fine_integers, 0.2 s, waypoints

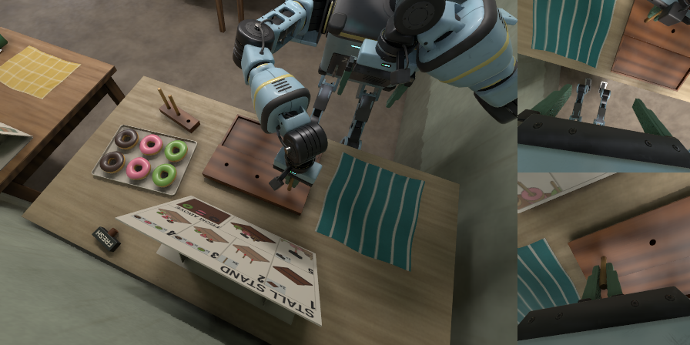R 631 -132 888, 1 0 -100, -17 -98 0, 11. L 431 -27 1074, 0 0 -100, 0 -100 0, 110. Base. Camera 910 -138 1509, -40 -14 -91, -34 94 0
63127,-13222,88771,-31280,2753,-78,1094,43055,-2671,107402,-31414,-4,1,11000,0,0,0

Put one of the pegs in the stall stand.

63138,-13214,88074,-31305,2741,-36,0,43120,-2695,107410,-31418,1,4,11000,-1,2,1
